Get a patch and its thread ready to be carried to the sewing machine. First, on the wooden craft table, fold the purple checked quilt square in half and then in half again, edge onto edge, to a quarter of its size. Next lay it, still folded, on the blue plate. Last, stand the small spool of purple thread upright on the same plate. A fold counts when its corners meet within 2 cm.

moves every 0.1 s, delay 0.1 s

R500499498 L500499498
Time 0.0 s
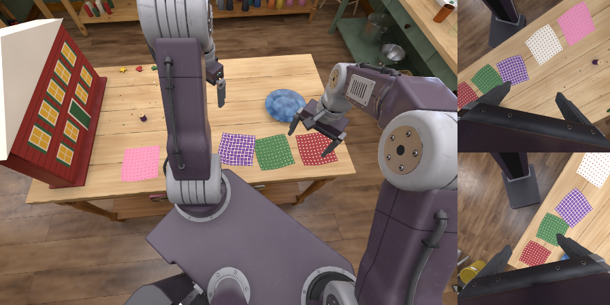C564 R564649331500600500423500564110e559552274 L483647377500600500423500564110e483544324

R500501498 L500500499
R500505499e500506500 L500505499e500506500
R500511499e500513500 L500511499e500513500
R500517499e500519499 L501517498e500518499
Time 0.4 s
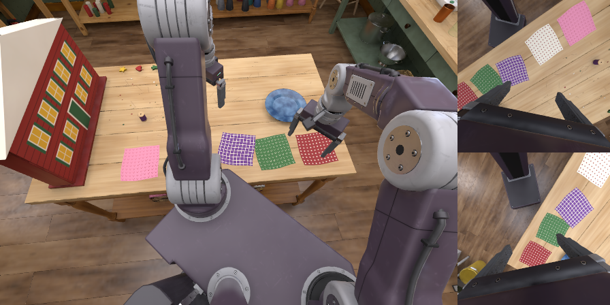C564 R564650331500600500423500564110e559551274 L483648377500600500423500564110e483543324

R500521499e500521500 L501521499e500521500
R500526498e500523502 L500525498e500523502
R500526498e500523502 L500525498e500523502
R500522499e500522500 L500522499e500522501
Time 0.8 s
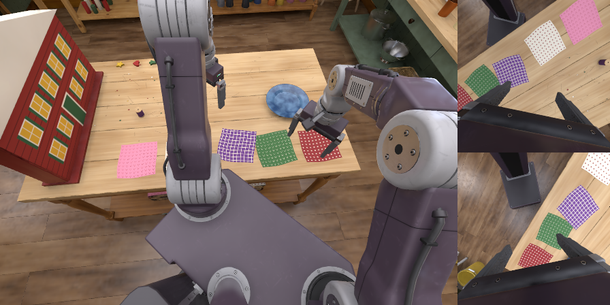C564 R563651331500600500423500564110e559553275 L483649377500600500423500564110e483544325

R500520499e500521500 L500520499e500521500
R500520498e500521500 L500520498e500521500
R500521498e500521500 L500520498e500521500
R501519499e500521500 L500519499e500521499
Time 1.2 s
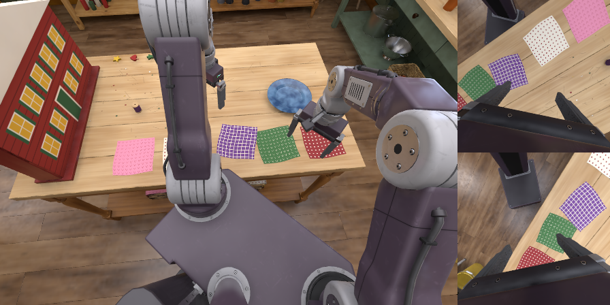C564 R563651331500600500423500564110e559553275 L483649377500600500423500564110e483544325

R501519499e500521500 L500519499e500521499
R500519498e500521499 L500519499e500521500
R500521498e500521500 L500520498e500521500
R500520499e500521500 L500520498e500521500
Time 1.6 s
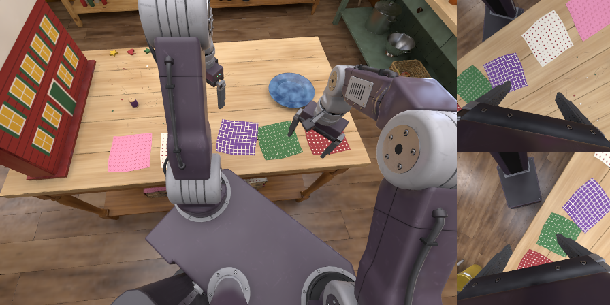C564 R564651331500600500423500564110e559552275 L483649377500600500423500564110e483544325

R500520499e500521500 L500520499e500521500
R500520499e500521500 L501520499e500521500
R500520499e500521500 L501519499e500521500
R500518499e500520499 L500518499e500520499
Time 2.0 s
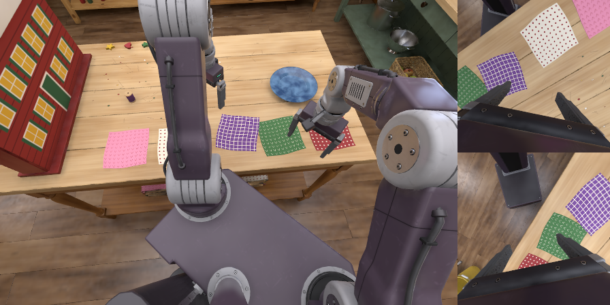C564 R564651331500600500423500564110e559553275 L483649377500600500423500564110e483544325

R500515498e500519498 L500514499e500519497
R500509498e500514498 L500509498e500514497
R500503499
hold
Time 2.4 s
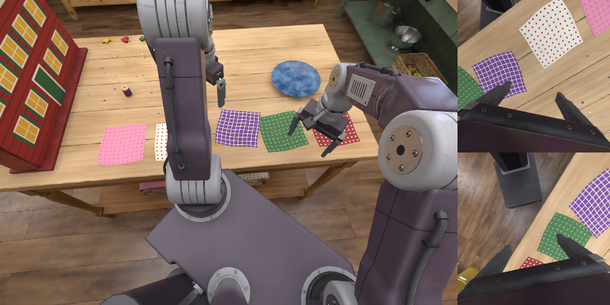C564 R564649331500600500423500564110e559552274 L483647377500600500423500564110e483543324

hold
hold
hold
L513491491500514500500
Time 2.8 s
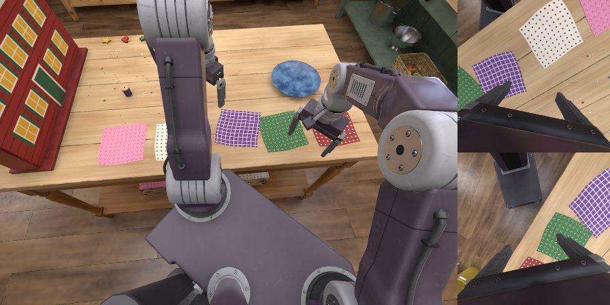C564 R563649331500600500423500564110e559552274 L483647377500600500423500564110e483544324

L527484483500529500500
L533485479501535500500
L532492479500535500500
L532502479500535500500
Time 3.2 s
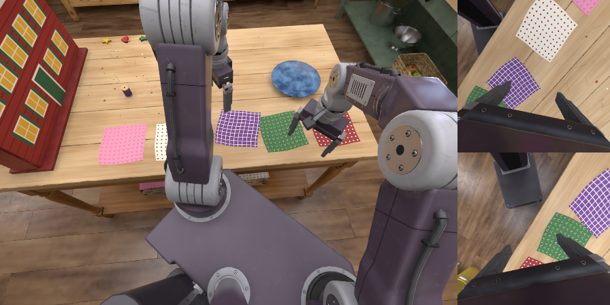C564 R563649331500600500423500564110e559552275 L495642370499600501460499592110e488540316

L532512480499535499500
L532521480499535499500
L530524481500533500500
L519516487500521500500
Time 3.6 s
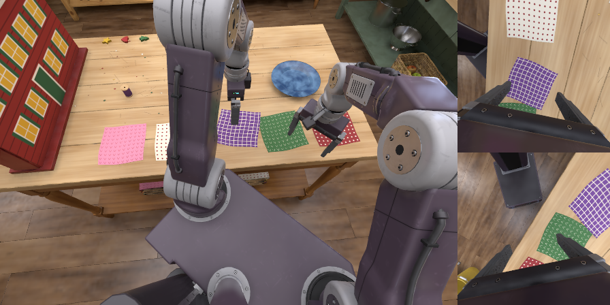C564 R563649331500600500423500564110e559552274 L507649363499600500504500600110e492540315

L507506494
hold
L499499498500500499500
hold
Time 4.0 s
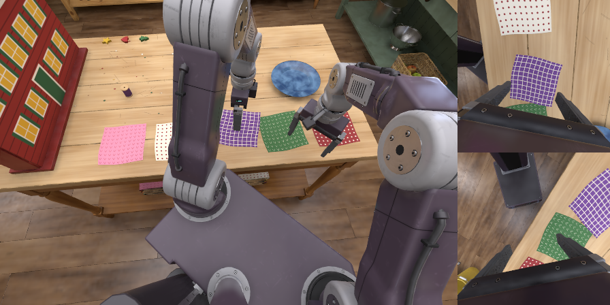C564 R563649331500600500423500564110e559552274 L510651360500600500517500599110e494540316

hold
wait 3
L501499498
hold
hold
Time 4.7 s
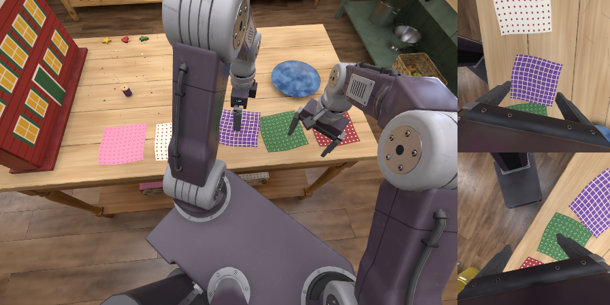C564 R563649331500600500423500564110e559552274 L510651360500600500517500599110e494540316

hold
L499519500500502500460
L499538502500503500460
L500542501500502500460
L500533500
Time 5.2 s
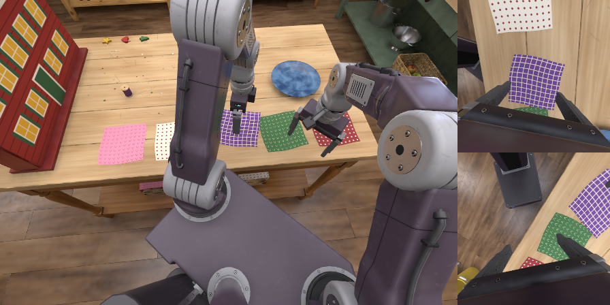C564 R563649331500600500423500564110e559552275 L510662361500600499519501598110e497546324

L500518498
hold
L500499498501500500460
L500499499501500500488
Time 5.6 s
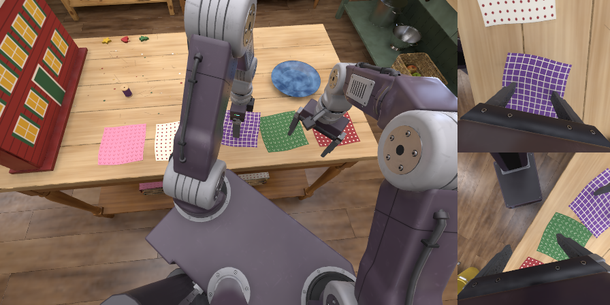C564 R563649331500600500423500564110e559552274 L510669361500600500519500598062e498548327

hold
hold
L500500499
L500502499
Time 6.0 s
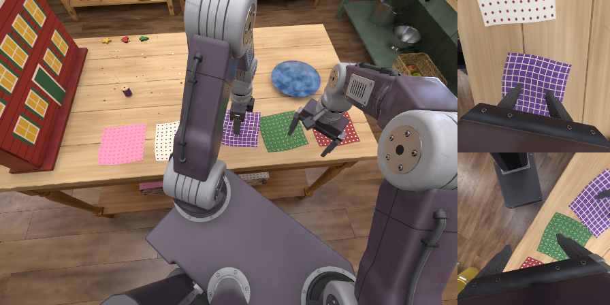C564 R563649331500600500423500564110e559552274 L510669361500600500519500598060e498548327

L500504498
L500505499
L500505499
L500505499
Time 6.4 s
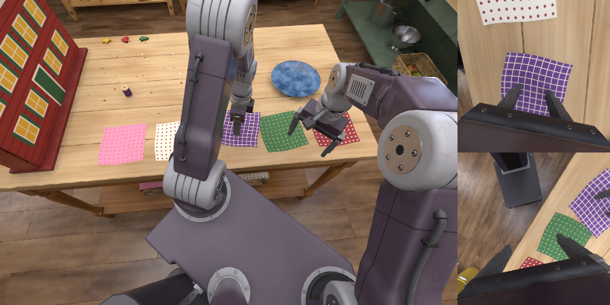C564 R563649331500600500423500564110e559552274 L510671361500600500519500598060e499549329

L500505498
L500505498
L500505499
L500499499
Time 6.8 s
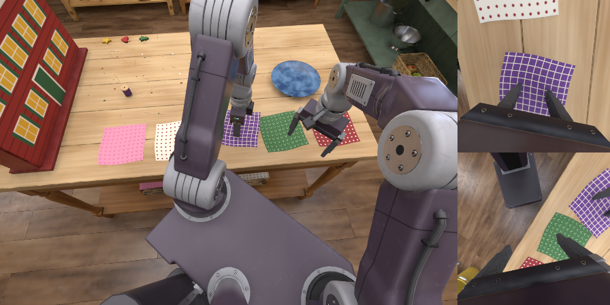C564 R563649331500600500423500564110e559552274 L510673361500600500519500598060e499550330

hold
hold
hold
hold
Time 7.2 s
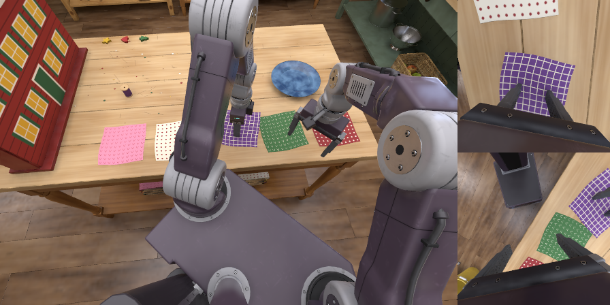C564 R563649331500600500423500564110e559552274 L510673361500600500519500598060e499550330

hold
L500500500
L501501500
L501501500500500500500
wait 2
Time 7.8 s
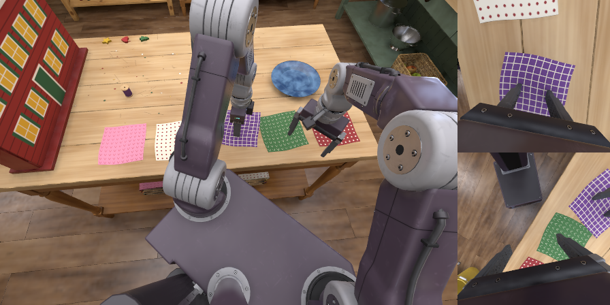C564 R563649331500600500423500564110e559552275 L510673361500600500519500598060e499550330

L500501500500500500490
L499501500500500500490
L500501500500500500490
L500501499500500500490
L500501499500500500490
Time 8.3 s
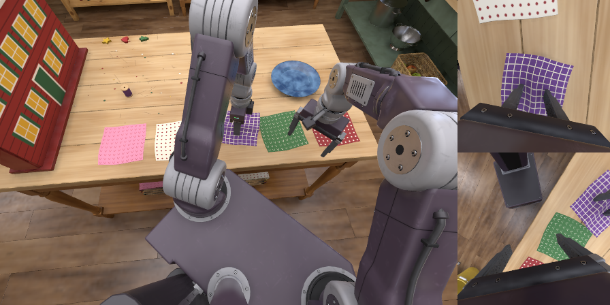C564 R563649331500600500423500564110e559552275 L510673362500600500519500598040e499550330

L499501499500500500490
L500499499500500500490
L501497499500500500490
L501496499500500500490
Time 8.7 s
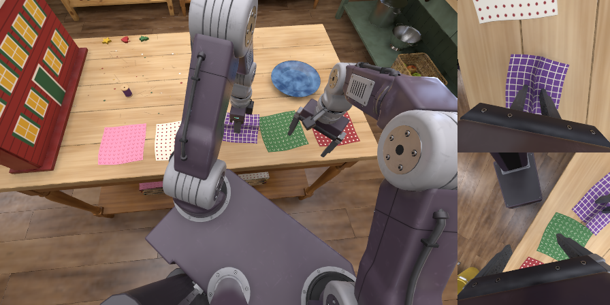C564 R563649331500600500423500564110e559552274 L510673361500600500519500598021e499550330

L500497499500500500479
L500498498
L500498499
L500498499
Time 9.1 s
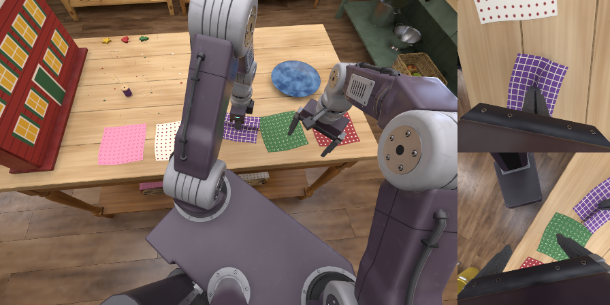C564 R563649331500600500423500564110e559552274 L510672361500600500519500598002e499550329

L500497499
L500492499
L500486500
L501480502
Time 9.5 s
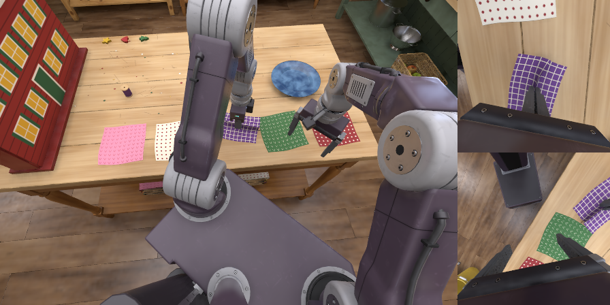C564 R563649331500600500423500564110e559552274 L510669361500600500519500598002e498548327

L502476504
L502475510
L503478516
L505487523
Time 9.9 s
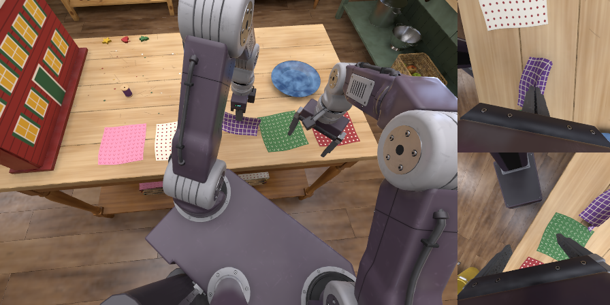C564 R563649331500600500423500564110e559552275 L511659366500600500519500598002e497545324

L506495528
L506502532
L506507532
L506512528498500500500
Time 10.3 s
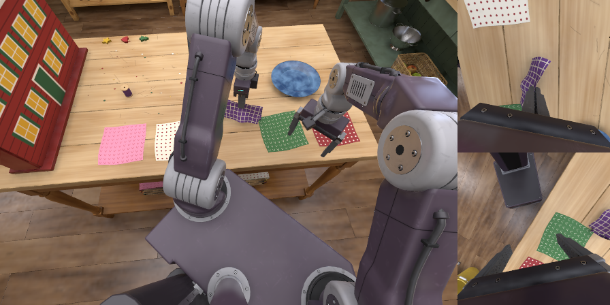C564 R563649331500600500423500564110e559552274 L513659378500600499519501598002e498550330

L505516524495500501500
L505520521492500502500
L504521518491500502500
L503518513491500501500
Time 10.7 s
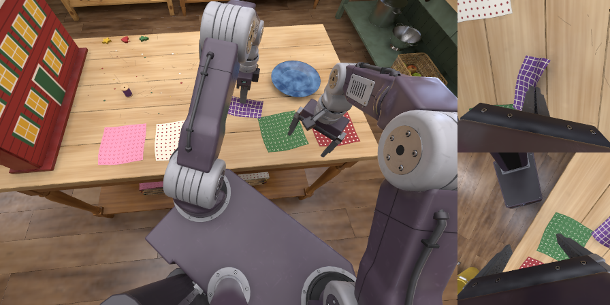C564 R563649331500600500423500564110e559552274 L515668389497599487519514597002e501568345

L502513509492500501510
L501507505
L501502503
L501500504504500499500
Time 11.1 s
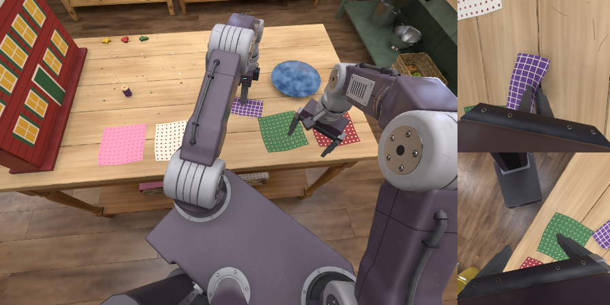C564 R563649330500600500423500564110e559552274 L516672392496598479519521596012e502578350

L502500507507500499500
L503499512510500498500
L503496514511500498512
L502488511511500498500
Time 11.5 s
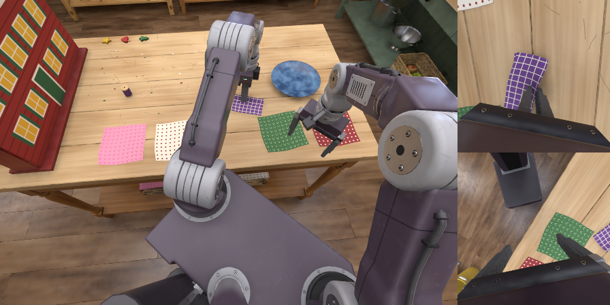C564 R563649331500600500423500564110e559552274 L517672397499600492520509598024e502574348

L501479504509500498524
L499474492505500499500
L497473481502500500524
L496473475
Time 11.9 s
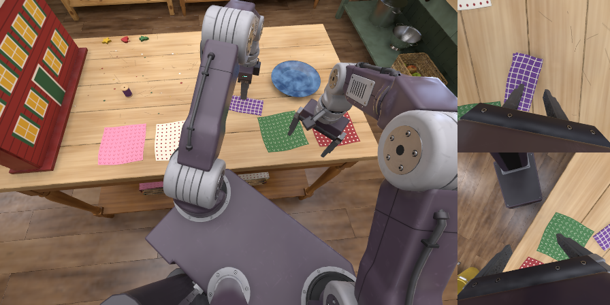C564 R563649331500600500423500564110e559552274 L517662395500600501520499598073e500562341

L495475476
L497484484
hold
hold
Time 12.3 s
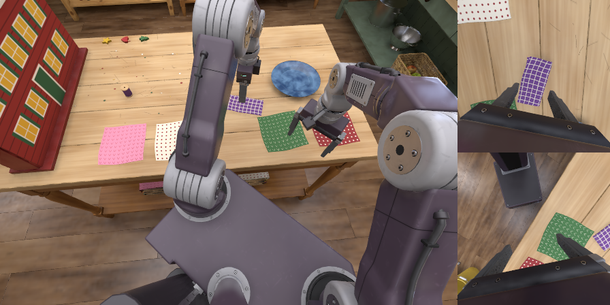C564 R563649331500600500423500564110e559552275 L515655389500600501520499598072e499555336

L500499499
L500499498500497500494
L500504498500483500500
L500509499500468500489
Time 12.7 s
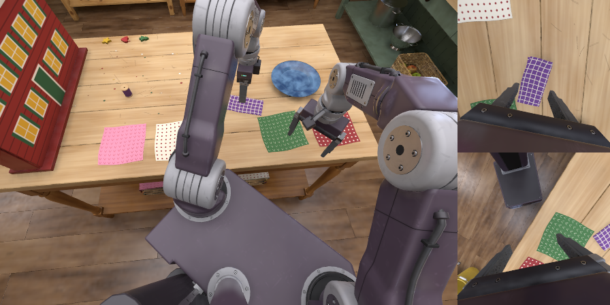C564 R563649331500600500423500564110e559552274 L515656389500600500515500599072e499555335

L500512499500460500500
L499512499500459500494
L499511499500459500500
L500511499500459500500
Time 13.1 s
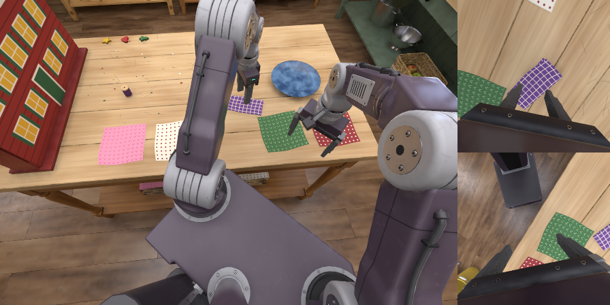C564 R563649331500600500423500564110e559552274 L515661389500600500459500591055e499557337

L500512498500459500500
L500512498500459500500
L500512498500459500500
L500511499501461500500
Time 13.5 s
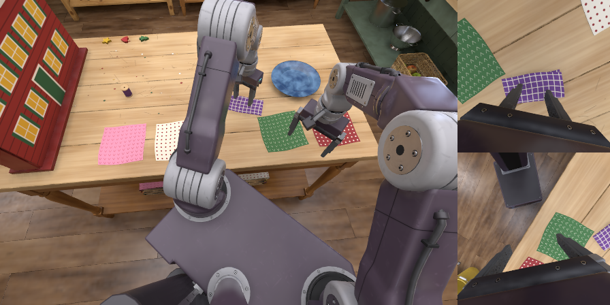C564 R563649331500600500423500564110e559552274 L515667388500600499414500551055e500560340

L500511499501476500500
L500510498500491500500
L500510499
L500509499
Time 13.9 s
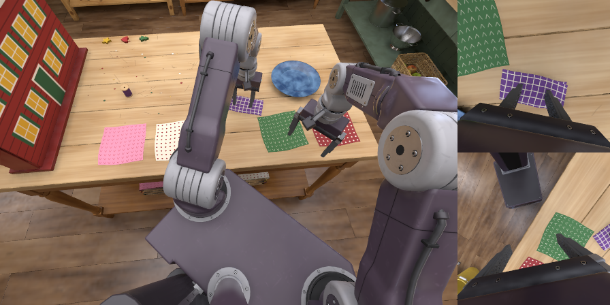C564 R563649331500600500423500564110e559552274 L515672388500600500403500523055e501563341

L500505499
L500504499500501500497
hold
hold
